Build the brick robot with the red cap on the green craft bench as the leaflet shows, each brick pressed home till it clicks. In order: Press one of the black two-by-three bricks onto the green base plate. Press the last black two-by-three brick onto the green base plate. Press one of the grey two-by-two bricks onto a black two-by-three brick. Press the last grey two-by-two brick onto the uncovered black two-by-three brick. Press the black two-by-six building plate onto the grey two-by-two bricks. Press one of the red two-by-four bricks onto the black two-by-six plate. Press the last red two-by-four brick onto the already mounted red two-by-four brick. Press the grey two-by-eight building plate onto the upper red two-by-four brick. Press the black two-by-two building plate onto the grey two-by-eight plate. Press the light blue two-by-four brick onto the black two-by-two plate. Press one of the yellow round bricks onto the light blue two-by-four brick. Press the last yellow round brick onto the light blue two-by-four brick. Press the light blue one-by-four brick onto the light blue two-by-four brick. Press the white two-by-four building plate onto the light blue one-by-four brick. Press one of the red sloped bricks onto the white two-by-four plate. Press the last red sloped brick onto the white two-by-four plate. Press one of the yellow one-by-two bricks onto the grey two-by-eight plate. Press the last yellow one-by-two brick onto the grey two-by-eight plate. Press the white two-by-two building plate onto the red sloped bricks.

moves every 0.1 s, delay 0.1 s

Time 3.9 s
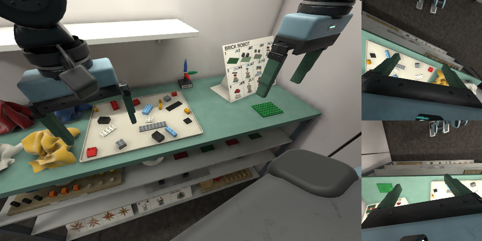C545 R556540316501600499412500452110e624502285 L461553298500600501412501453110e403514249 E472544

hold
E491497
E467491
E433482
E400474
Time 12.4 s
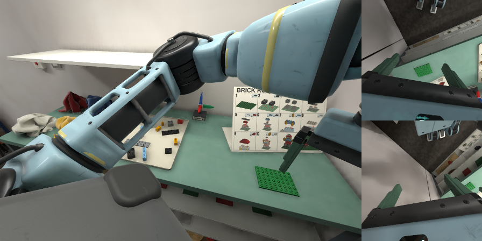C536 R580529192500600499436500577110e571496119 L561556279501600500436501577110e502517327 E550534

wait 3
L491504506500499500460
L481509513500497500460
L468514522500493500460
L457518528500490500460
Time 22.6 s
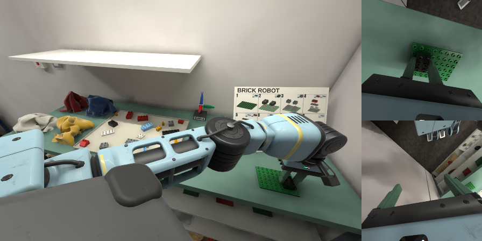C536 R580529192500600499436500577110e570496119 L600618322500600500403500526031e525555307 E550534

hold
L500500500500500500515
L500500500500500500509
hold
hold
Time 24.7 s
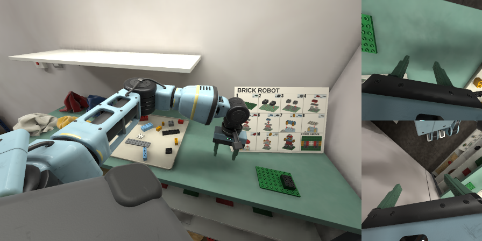C536 R580529192499600499436500577110e571496119 L541610350501600500405501531062e464545351 E550534

L442501527499503501500e445501504
L442500527499503501500e444501499
L442500527500503501500e448501496
L443499528500503500500e448500492
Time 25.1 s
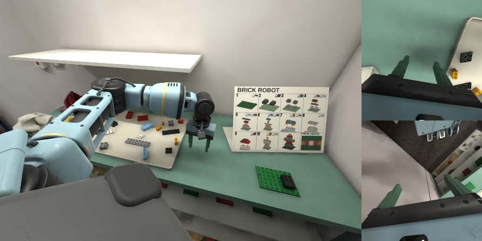C535 R580529192500600499436500577110e570496119 L516610362501600500407500536062e440545351 E550534

L442502527500504501500
L444497529500504500500
L442501527500503501500
L442500528500503500500
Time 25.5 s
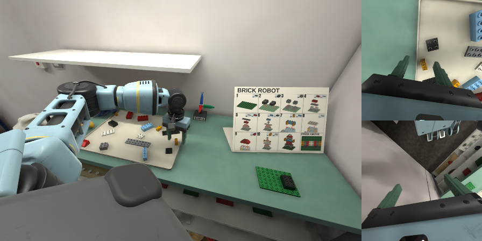C536 R580529192500600499436500577110e570496119 L491610374500600500409500541062e419547345 E550534

L442500528500503500500
L443500528500503501500
L443500527500503501500
L443500527500503500500
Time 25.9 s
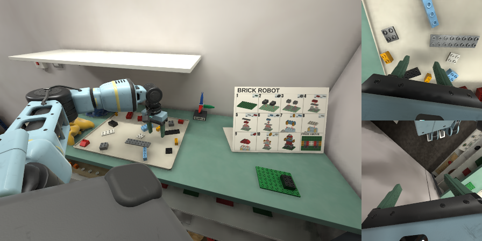C536 R580529192500600499436500577110e570496119 L466610386500600500411500545062e405549338 E550534

L442500528500503500500
L443499528500503500500
L443499528500503501500
L442500528
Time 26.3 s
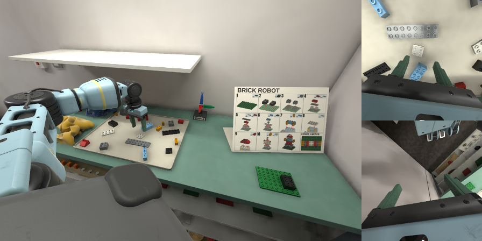C536 R580529192500600499436500577110e570496119 L444610396501600499412501548062e400549334 E550534

L443500528501502500500
L442500528501502500500
L445500527500502501500
L451500525
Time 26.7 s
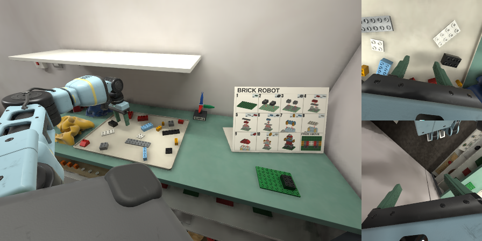C536 R580529192500600499436500577110e571496119 L416610410500600499414501551062e400549334 E550534

L458500522501501501500
L469502516
L480505511
L491504506
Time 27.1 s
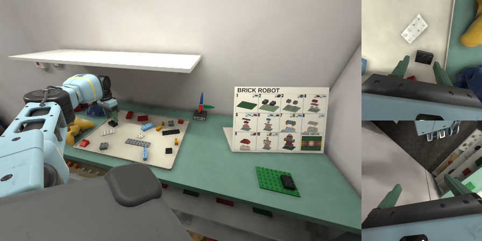C536 R580529192500600499436500577110e570496119 L401611416500600500415500552062e408550340 E550534

hold
hold
hold
hold
L503504500
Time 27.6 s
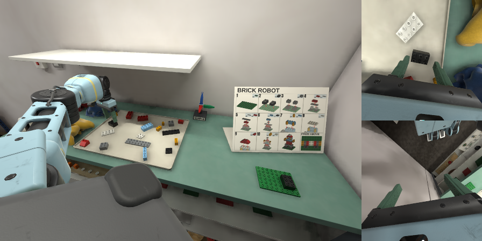C536 R580529192500600499436500577110e570496119 L401612417500600500415499552062e409550340 E550534

L504509499500501500500
L503514499
L500516499
L500512500
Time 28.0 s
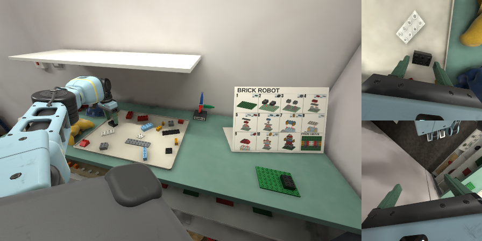C536 R580529192500600499436500577110e570496119 L402615417499600500415499553062e409551340 E550534

L500506500500500499460
L501502500500500500460
L500500500500500500460
L500500500500500500460
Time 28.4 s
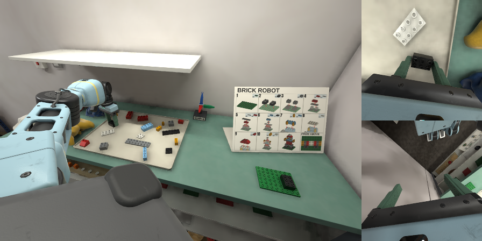C536 R580529192500600499436500577110e570496119 L402619417500600500415500553048e410552341 E550534

L500498500500500500490
L500488500500500500490
L502478499500500500490
L515480493500501500500
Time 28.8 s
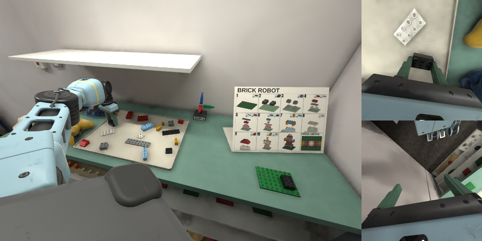C536 R580529192500600499436501577110e570496119 L402615416500600500415500553047e408550340 E550534

L529487486500502500500
L537492481500504500500
L546496477499508499500
L555499473499511499500
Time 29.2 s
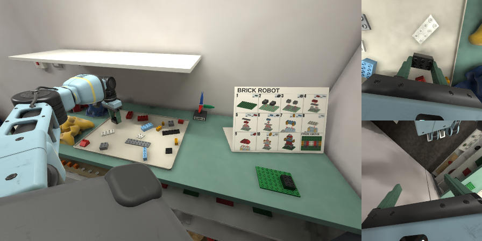C536 R580529192500600499436501577110e570496119 L412610412499600501417499555047e401549335 E550534

L559500471499514500500
L559501471499515500500
L559501471499517499500
L559501471499518499500
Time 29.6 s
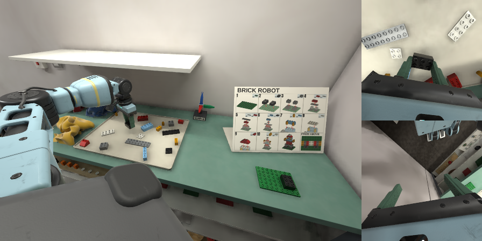C536 R580529192500600499436501577110e570496119 L436609400499600501429499570047e398548333 E550534

L559501471499519499500
L559501471499520500500
L559501471499520500500
L558501472499520499500
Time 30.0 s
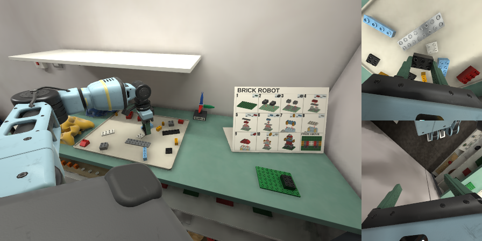C536 R580529192500600499436501577110e570496119 L462609387499600500452499587047e403549337 E550534

L558501472499520499500e529500518
L558500472500520500500
L559499472500520500500
L558501471499519500500
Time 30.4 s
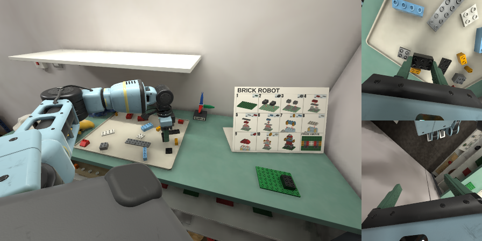C536 R580529192500600499436501577110e570496119 L490609373499600500483500599047e421550346 E550534

L558501472500518499500
L558500472500517499500e549500512
L558500471500515500500e552499509
L558499472500514500500e553500505
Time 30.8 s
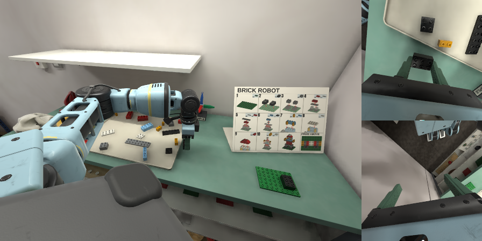C536 R580529192500600499436501577110e570496119 L512610362500600500507500600047e436550350 E550534

L559500472500512499500e556501502
L558502472500509499500e555502498
L558501472500505500500e557502493
L558498472500502499500e558500488
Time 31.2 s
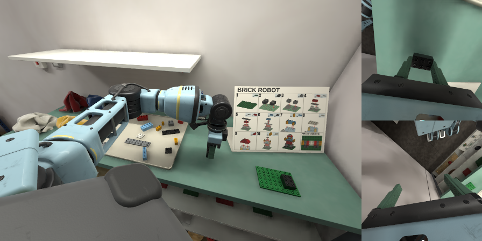C536 R579528191500600499436501577110e570495119 L540609348500600500526500597047e467550350 E550534

L558501471e559502483
L558501472e557502479
L557501473e556502474
L553500474e551502471
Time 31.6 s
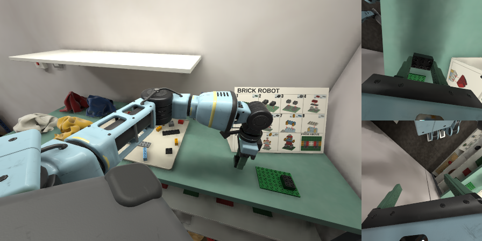C536 R580529192500600499436501577110e570496119 L563610337500600500526501596047e486551344 E550534

L546501478e545502470
L535506483e534503474
L520509491
L507511498
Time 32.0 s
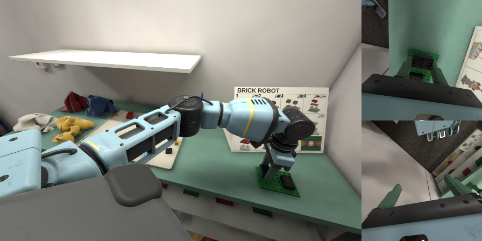C535 R580529192500600499436501577110e570496119 L583611327500600500526501596047e507553330 E550534

L501510501
L500508501
L500504500
hold
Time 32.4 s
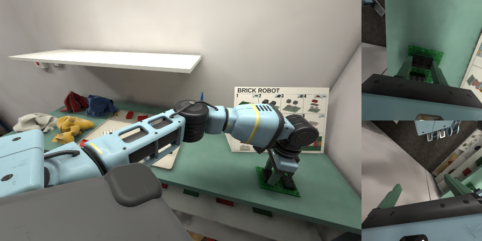C536 R580529192500600499436501577110e571496119 L584615327500600500526500596047e507555330 E550534

L500500500
hold
hold
L502500499501500504500
L504499498502500506500
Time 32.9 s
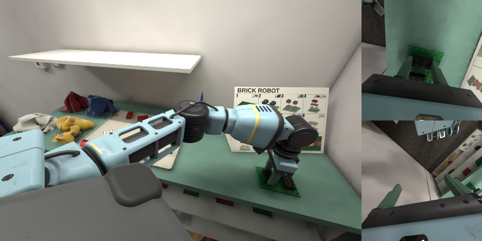C536 R580529192500600499436501577110e571496119 L585615327498600500526500597047e509555328 E550534

L503499498501500504500
L501500499501500502500
L500502500
L500503500
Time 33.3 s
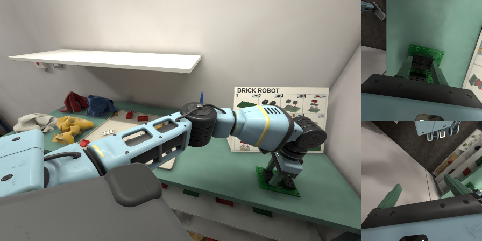C536 R580529192500600499436501577110e570496119 L585615326494600502526500596047e512554325 E550534

L500503500
L500503500
L500507500
L500511500
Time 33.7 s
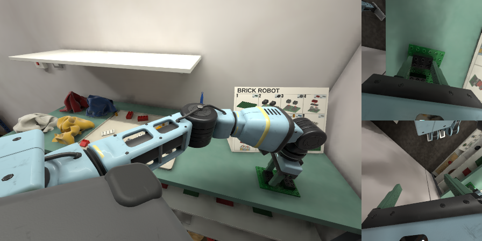C535 R580529192500600499436500577110e571496119 L585616326494600502526500596047e512555325 E550534

L500512500
L500509500
L500505500
L500501500
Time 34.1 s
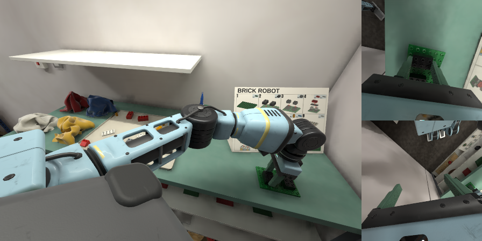C535 R580529192500600499436501577110e571496119 L586617326494600502526500596047e512555325 E550534

L500500500
hold
hold
L500500500499500500514
L500500500499500500509
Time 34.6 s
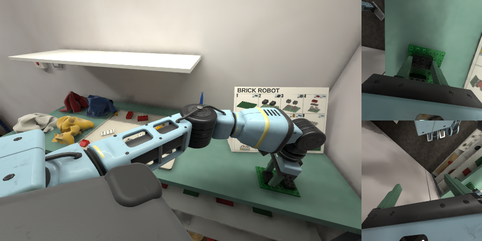C536 R580529192500600499436500577110e570496119 L585617326494600502526500596047e512555325 E550534

L500500500500500500500
hold
L499495500
L496485501
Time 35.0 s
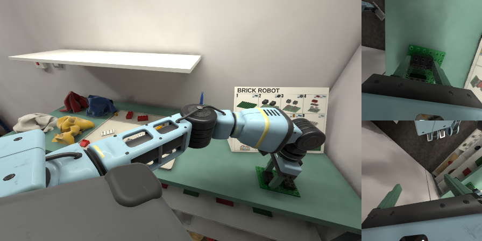C536 R580529192500600499436500577110e570496119 L585617326494600501526500596056e511555325 E550534

L483482504
L464488509e465491532
L448495514500499500490e451493539
L440498515499498500500e445497537
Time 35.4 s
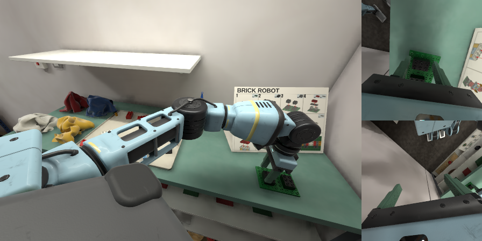C535 R580529192499600499436500577110e570496119 L575611329494600502526500597056e498551337 E550534

L438499515499497500500e440498532
L438500514499496500500e440499526
L437500515499495500500e438499521
L437500515499495500500e438499515
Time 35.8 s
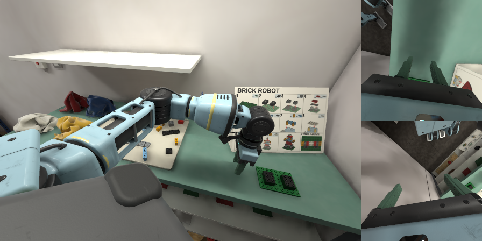C536 R580529192499600499436500577110e571496119 L552611334495600501522500598046e479551347 E550534

L437500515500495500500e436499510
L437500515500494500500e434498505
L437500515499494500500e434498499
L437499515499494500500
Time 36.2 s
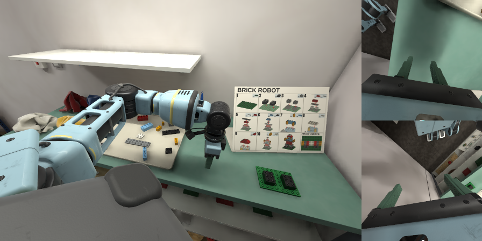C536 R580528191499600499436500577110e570496119 L525610341496600501514499599046e451550352 E550534

L437500515499493500500
L438501515500493500500
L438500515500493500500
L438500515500494500500
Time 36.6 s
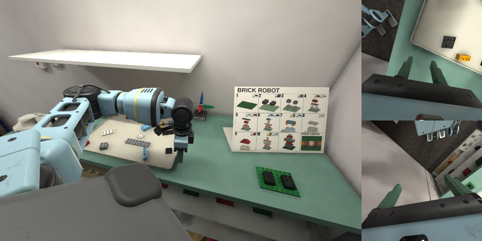C536 R580529192499600499436500577110e570496119 L498610348497600500505500600046e423550347 E550534

L438499515500494500500
L439499515500494500500
L439500515500493500500
L439500515500494499500e461498462
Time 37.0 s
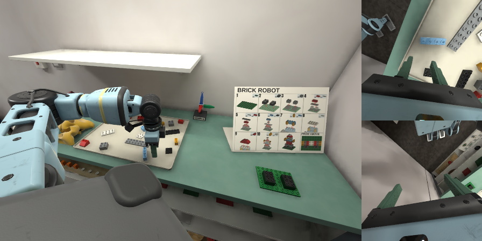C536 R580529192499600499436500577110e570496119 L471610355498600500495500600046e398548333 E550534

L439500515500494499500e464500460
L438500515500495500500e470500462
L439500515500495500500e476499465
L439499515500495500500e481498469
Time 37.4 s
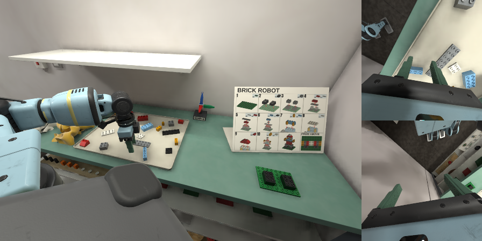C536 R580529192499600499436500577110e571496119 L445610361499600500487500599046e383548316 E550534

L441500515500496500500e484499472
L445500514e488499477
L454502511500498500500e493499485
L468503508e496500491
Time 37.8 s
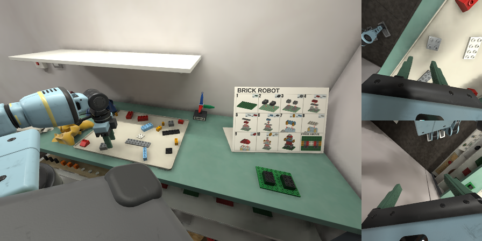C536 R580529192499600499436500577110e570496119 L416610368500600500481500598046e375547303 E550534

L482504505
L492503502
L498501501
hold
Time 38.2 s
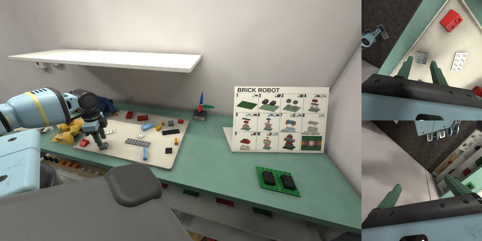C536 R580528192500600499436500577110e570496119 L409611370500600500480500598046e374547301 E550534

hold
hold
L501507499
L502514499
L501515499
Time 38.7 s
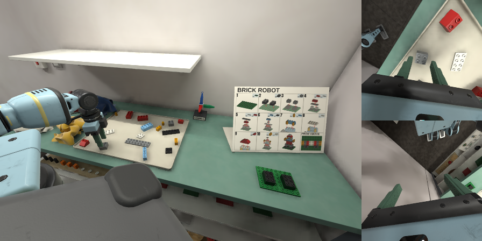C536 R580528192500600499436500577110e570496119 L410613370500600500480500598046e375547302 E550534

L500512500
L500507500
L500504500500501500460
L500502499500501500460
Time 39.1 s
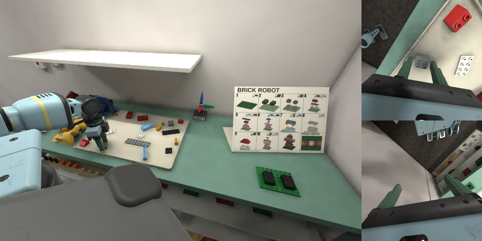C536 R580528192500600499436501577110e570496119 L410618370500600500480500598046e375547303 E550534

L500500500500500500461
hold
L500498500
L500489500
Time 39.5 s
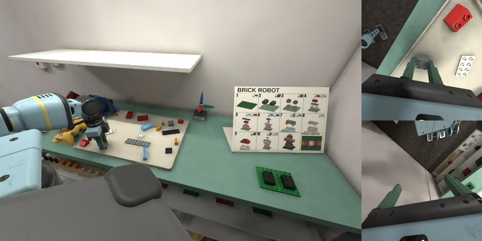C536 R580528192500600499436500577110e570496119 L410618370500600500480500598031e375547303 E550534

L504479499e499500498
L522478495e501501503
L543485490500501500500e505500511
L556493487500503501500e510499520
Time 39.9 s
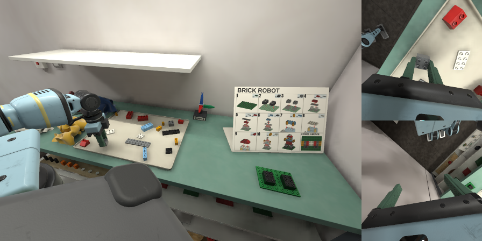C535 R580529192500600499436501577110e571496119 L416611368500600500480500598031e376548304 E550534

L561498486500503500500e514501526
L563500485500503499500e519502531
L563501485500504499500e521502533
L563501484500505500500e527503537
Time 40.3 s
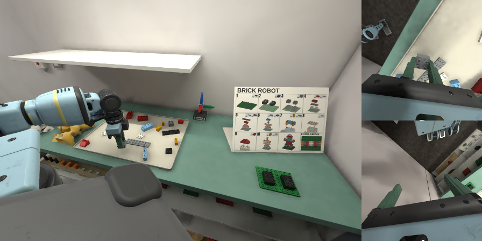C535 R580529192500600499436501577110e570496119 L439609363500600500484500599031e380547313 E550534

L563499486500505500500
L563501485499505500500
L563500485499505499500
L562501485500506499500
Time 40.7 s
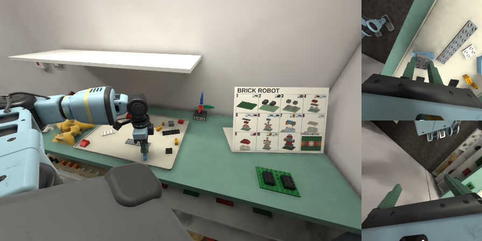C536 R580529192500600499436501577110e571496119 L466610356499600500491500600031e395548330 E550534

L562501486500506499500
L562500486500505500500
L562500485500506500500
L563500485500506499500e561499521
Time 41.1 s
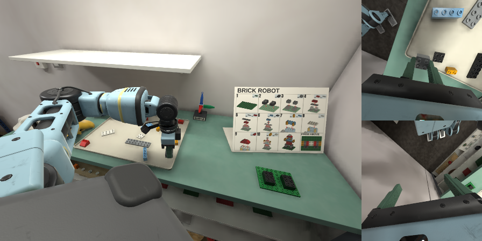C536 R580529192500600499436501577110e570496119 L493610350499600500500500600031e417550344 E550534

L562500486500506499500e562500515
L563499486501506499500e564501510
L563501485500506500500e563501505
L562502485500505500500e565502499
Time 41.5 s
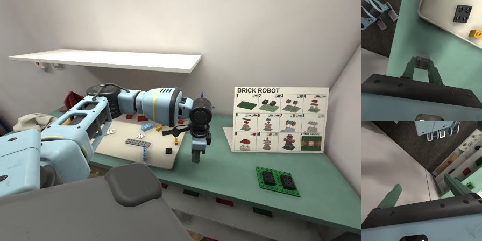C535 R580529192500600499436501577110e570496119 L524610342499600500510500599031e452550352 E550534

L562500486500505499500e561501494
L563499486500505499500
L562499486501505499500
L563496485501505499500
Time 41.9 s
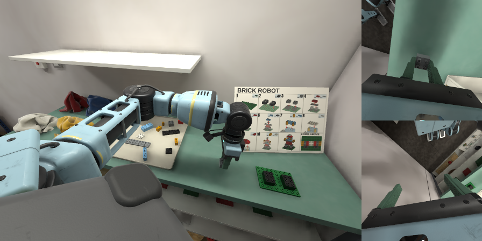C536 R580529192500600499436501577110e570496119 L548610337499600499517501599031e472551349 E550534

L563495486500505499500
L562495486500504500500
L559495487501503499500e557496461
L551495489501503499500e549495460
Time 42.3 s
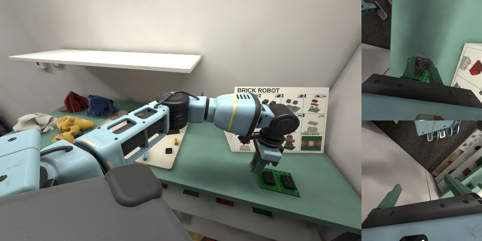C536 R580529192500600499436501577110e570496119 L575608330499600499523501597031e498551337 E550534

L543496492e541497460
L536499494501501499500
L529500495501501499500
L523501496
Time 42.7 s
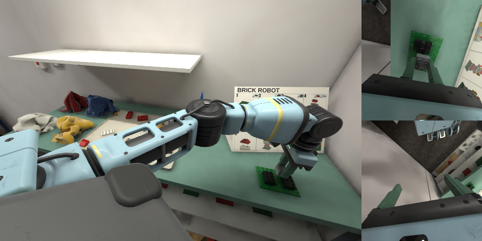C536 R580529192500600499436501577110e570496119 L594606325499600500526501597031e518550319 E550534

L514505498
L506507500
L502506502500500500500
hold
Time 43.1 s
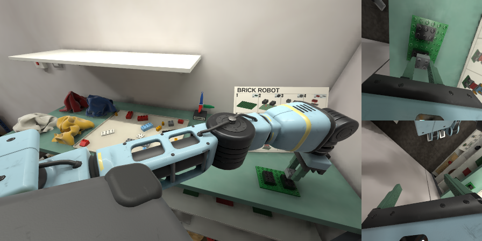C535 R580529192500600499436501577110e570496119 L601608324500600500527500596031e526551304 E550534

hold
hold
hold
hold
L500500501 B500501499
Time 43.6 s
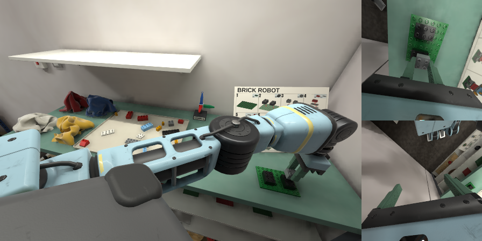C536 R580529192500600499436501577110e570496119 L601608324500600500527500596031e527551303 E550534

L499500502500499500500 B499502497
L499500503 B499504494
L498500504500498500500 B498506492
L498500504500498500500 B497508489
